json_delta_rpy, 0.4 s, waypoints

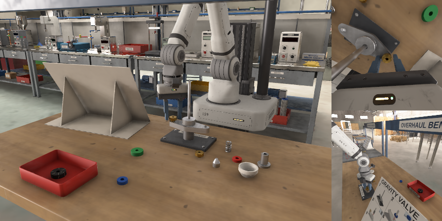R 458 -51 87, 0 0 -100, 66 -75 0, 37. Base. Camera 1275 421 420, -81 -50 -31, -52 85 -1

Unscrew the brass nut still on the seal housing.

{"arm": {"position": {"x": 0.1, "y": 0.2, "z": -2.4}, "grip": 0.00}, "base": {"forward": 0.2, "left": 0.0, "turn_left": 0.0}}
